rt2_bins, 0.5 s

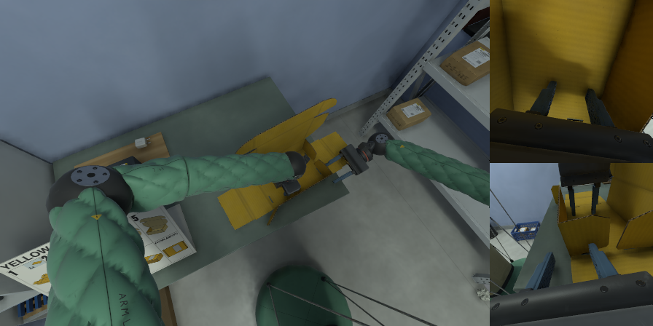R 538 -283 828, -3 94 -34, 99 7 12, 58. L 576 -93 815, 0 0 -100, -100 -2 0, 50. Base. Camera 393 127 1655, 37 -14 -92, -43 -90 -3

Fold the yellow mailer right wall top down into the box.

0 127 122 128 127 128 128 120 128 128 128 128 128 128 138 128 128 128
